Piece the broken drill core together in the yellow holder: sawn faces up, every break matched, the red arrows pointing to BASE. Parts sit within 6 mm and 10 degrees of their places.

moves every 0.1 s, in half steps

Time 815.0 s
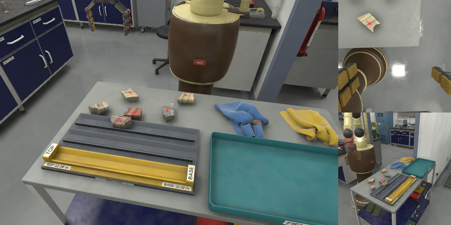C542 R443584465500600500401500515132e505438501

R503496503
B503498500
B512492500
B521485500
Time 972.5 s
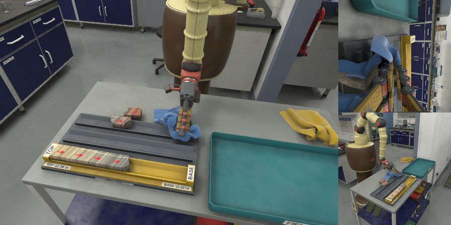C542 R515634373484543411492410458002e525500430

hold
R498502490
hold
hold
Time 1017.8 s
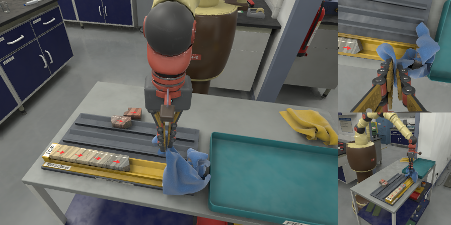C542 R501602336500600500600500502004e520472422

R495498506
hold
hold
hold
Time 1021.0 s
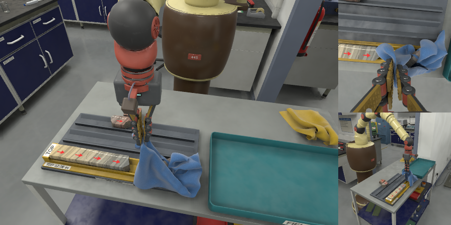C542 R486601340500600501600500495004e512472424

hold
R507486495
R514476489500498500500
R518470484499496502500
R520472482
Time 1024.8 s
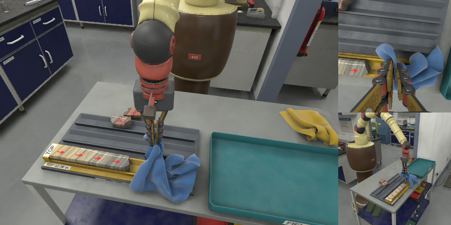C542 R494613349500600501600500498004e514472424

R520532511498498499500
R516534508498496499500
R515534504500496500500
R513534503
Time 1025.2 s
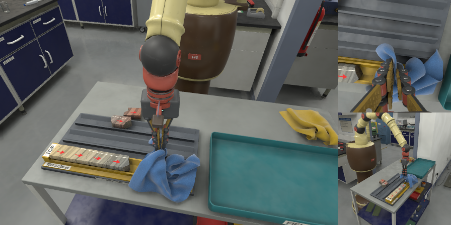C542 R498621350500600501600500500004e516476423

R514530499500498500500
R514524496
R509516492498498499500
R505506488
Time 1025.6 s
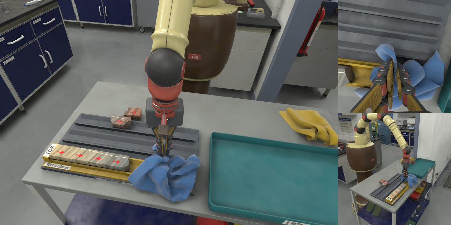C542 R500626348500600500600500502004e517481420

R501500483
R500498482500500500500
R500498482
R501498480
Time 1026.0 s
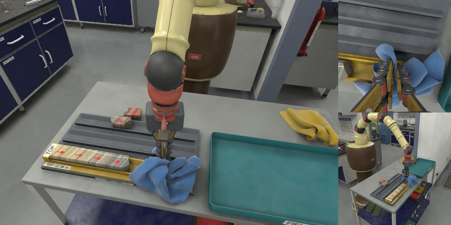C542 R500626345500600501600500502004e517483419

R501500480
R501502480
R500506484
hold
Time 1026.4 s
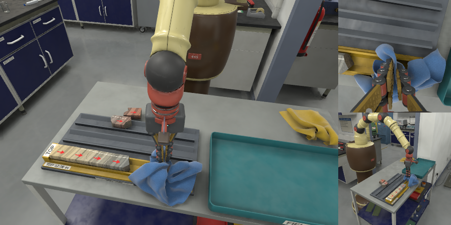C542 R500625341500600500600500502004e517485418

hold
hold
hold
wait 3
R504502511
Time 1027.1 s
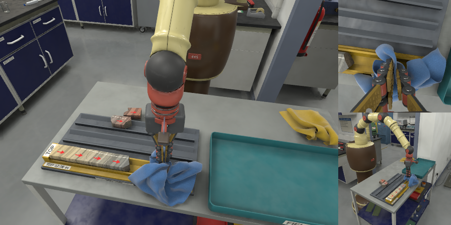C542 R500624341500600499600500502004e517485418

R506490518
R511486527502498501500
R516482534500496500500
R523486542500496500500
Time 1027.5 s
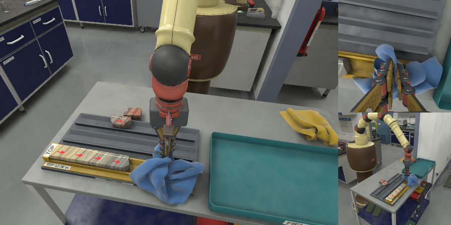C542 R502623345500600500600500503004e519480420

R524494540500496500500
R520512532
R513524519501498498500
R505532509
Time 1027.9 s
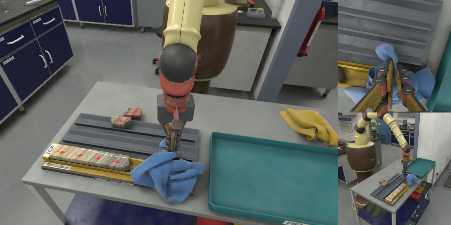C542 R506626351500600500600500506004e521478421

R500532503
R498522496
R499512492
R499502486
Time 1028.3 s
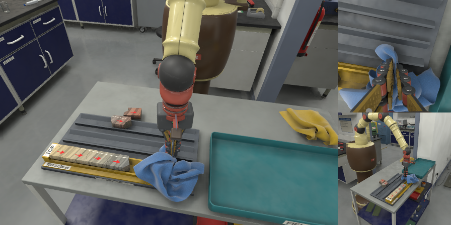C542 R506630350500600500600500505004e520482419

R497498485
R495498483
R495498481
R495496481
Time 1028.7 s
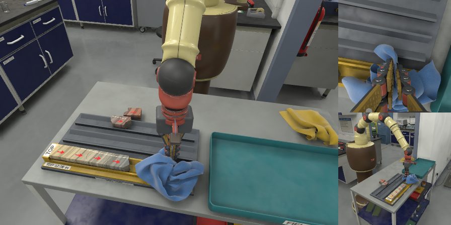C542 R506631346500600501600500505004e520485418

R495498481
R495498478
R494500479
R494502482
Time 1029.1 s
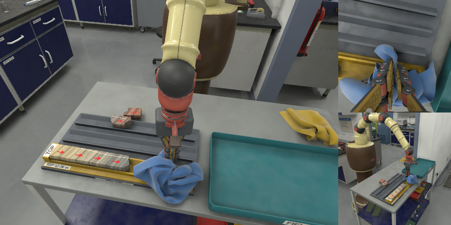C542 R506629344500600501600500506004e520487417

Re497512487
R495506491
hold
hold
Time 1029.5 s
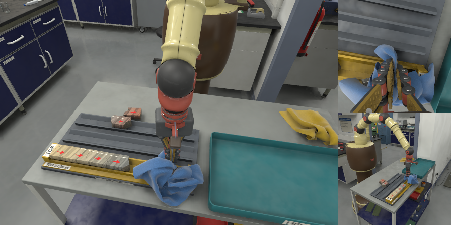C542 R506629343500600501600500506004e520487416

hold
hold
hold
hold
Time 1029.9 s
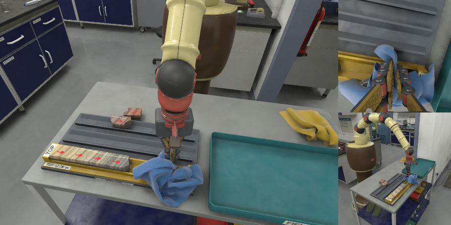C542 R506629343500600501600500506004e520487416

hold
hold
hold
hold
hold
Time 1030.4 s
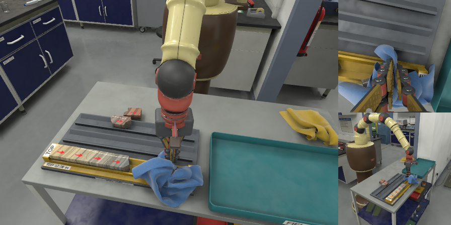C542 R506629343500600501600500506004e520487416

hold
hold
hold
hold
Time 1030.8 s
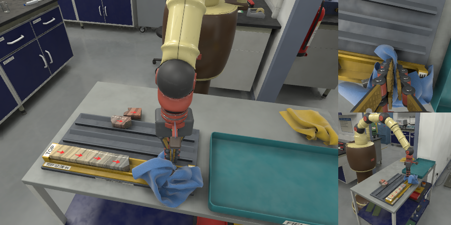C542 R506629343500600501600500506004e520487416

hold
hold
R495494496
R494480498
R494468501
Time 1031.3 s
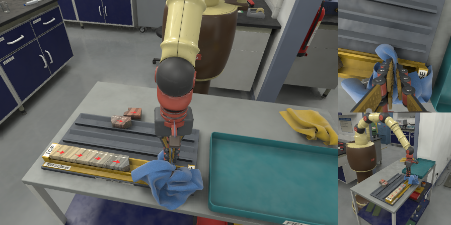C542 R505627342500600500600500505004e520485417

R499464504500500497500
R506466499500502490500
R508474491501504480500
R504484485502504473500
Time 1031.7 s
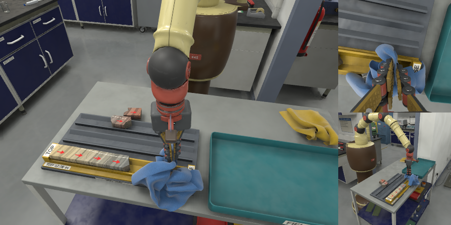C542 R506622341509600501600491504004e518482418

R501492483501506467500
R500496487501506464500
R499496492499508463500
R499498494498508465500
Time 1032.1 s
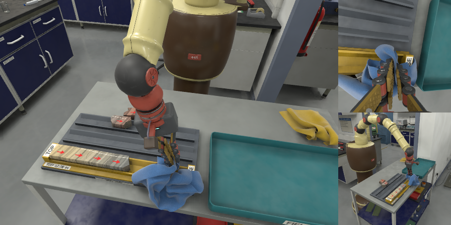C542 R506621338533595500595467499004e510489417

R500498497498508465500
R501502498498508465500
R500502500498510465500
R502502501498508465500
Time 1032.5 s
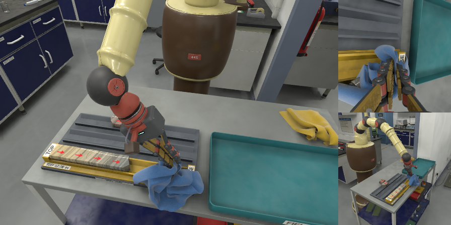C542 R506622337554584497584446494004e501498417

R502500504495508465500
R503500503495508465500
R503502503495508465500
R506504502497508466500
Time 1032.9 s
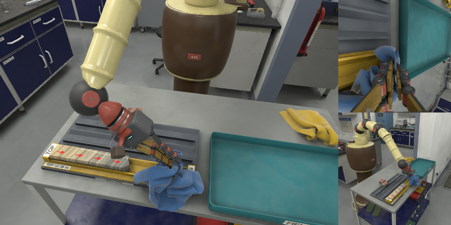C542 R506623337573568491568427492004e493509419

R507504504495508465500
R507502504494506467500
R506504505494504469500
R507502504496504476500
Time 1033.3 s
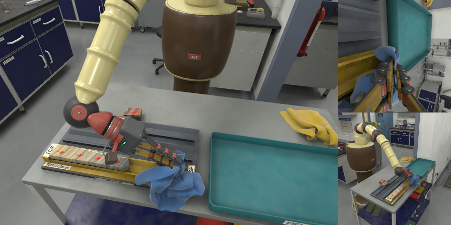C542 R507624337585550486550414492004e488522420

R505500504498504483500
R505498504499502492500
hold
hold
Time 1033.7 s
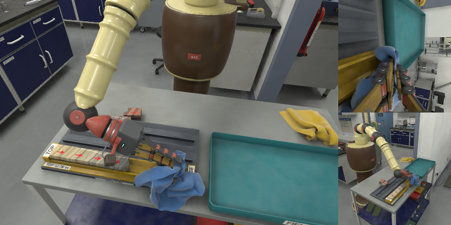C542 R508624337588545485545411492004e487527421

hold
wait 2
R506498502
hold
hold
